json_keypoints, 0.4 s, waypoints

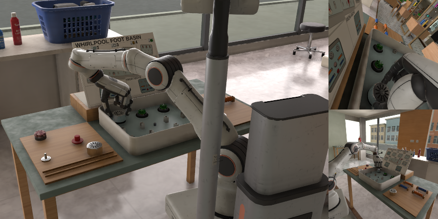R 650 220 54, 1 -4 -100, -15 -99 4, 31, tips 21 31 177, 21 103 178, 9 64 89, -14 61 79, -31 59 72. Base. Camera -795 582 754, 84 -34 -42, -36 -93 2
{"arm": {"points": [649.3, 224.4, 173.5, 654.0, 245.0, 52.6, 646.3, 194.6, 54.5], "thumb": [21.0, 31.0, 176.6], "index": [21.3, 102.9, 177.8], "middle": [9.0, 63.6, 89.1], "ring": [-14.2, 61.4, 78.9], "little": [-31.2, 59.2, 71.7]}, "base": [0.0, 0.0, 0.000]}

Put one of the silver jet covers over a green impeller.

{"arm": {"points": [651.2, 224.7, 172.3, 656.0, 237.4, 51.7, 644.4, 203.3, 53.0], "thumb": [23.3, 47.7, 173.4], "index": [22.9, 86.5, 174.7], "middle": [9.1, 63.7, 89.1], "ring": [-14.4, 61.8, 78.5], "little": [-30.6, 59.2, 71.7]}}
